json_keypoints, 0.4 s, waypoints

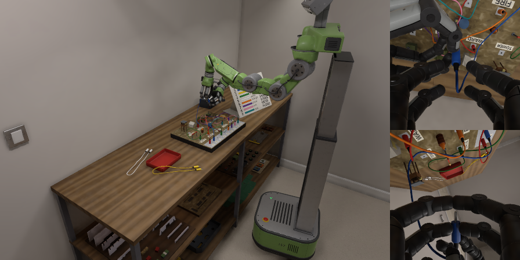R 632 43 207, 15 89 -42, -90 30 31, 0, tips 18 -7 129, 18 4 129, -18 12 130, -18 -11 130. L 663 46 258, 14 -5 -99, 5 100 -5, 26, tips 18 21 147, 18 -21 147, -18 -21 146, -18 21 146. Base. Camera 45 1688 921, 35 -81 -47, -92 -39 0
{"right": {"points": [613.4, -63.9, 257.3, 640.6, 40.4, 203.6, 622.6, 46.4, 209.9], "thumb": [18.4, -7.2, 129.5], "index": [18.4, 3.6, 129.4], "middle": [-18.4, 11.9, 129.8], "ring": [-18.4, -10.8, 129.9]}, "left": {"points": [645.4, 52.8, 376.2, 663.9, 69.2, 256.6, 661.7, 23.7, 258.7], "thumb": [18.4, 20.9, 146.8], "index": [18.4, -20.7, 146.5], "middle": [-18.4, -20.5, 146.4], "ring": [-18.4, 20.7, 146.5]}, "base": [0.0, 0.0, 0.000]}

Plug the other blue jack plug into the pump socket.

{"right": {"points": [613.7, -63.7, 257.1, 641.0, 40.6, 203.4, 622.9, 46.6, 209.7], "thumb": [18.4, -1.6, 125.9], "index": [18.4, -6.9, 122.5], "middle": [-18.4, 1.1, 124.0], "ring": [-18.4, 0.5, 123.1]}, "left": {"points": [644.6, 53.6, 377.1, 663.1, 70.4, 257.5, 660.9, 24.2, 259.7], "thumb": [18.4, 21.1, 146.8], "index": [18.4, -21.3, 146.6], "middle": [-18.4, -21.0, 146.5], "ring": [-18.4, 21.2, 146.6]}, "base": [0.1, 0.1, 0.000]}
